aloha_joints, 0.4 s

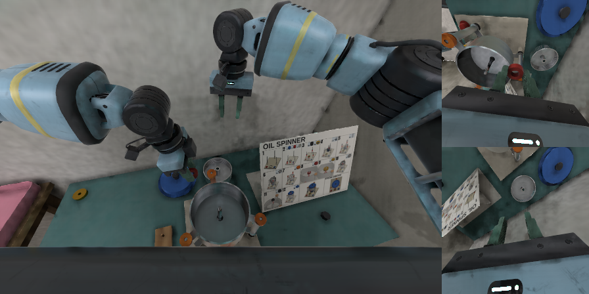R joints 120 10 -90 69 101 -97 68, 539 -29 363, 0 0 -100, 15 99 0, 38. L joints 126 36 -106 123 101 -66 -3, 375 86 279, 1 -21 -98, 100 6 0, 31. Torso joints 476. Base. Camera 145 0 636, 67 0 -74, 0 -100 0
[2.204, 0.633, -1.858, 2.149, 1.765, -1.147, -0.061, 0.28, 2.089, 0.166, -1.568, 1.201, 1.764, -1.690, 1.194, 0.35, 0.476, 0.000, 0.000, 0.000]

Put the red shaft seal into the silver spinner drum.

[2.189, 0.450, -1.833, 2.218, 1.706, -1.099, 0.149, 0.00, 2.087, 0.165, -1.569, 1.200, 1.764, -1.689, 1.194, 0.35, 0.476, 0.000, 0.000, 0.000]
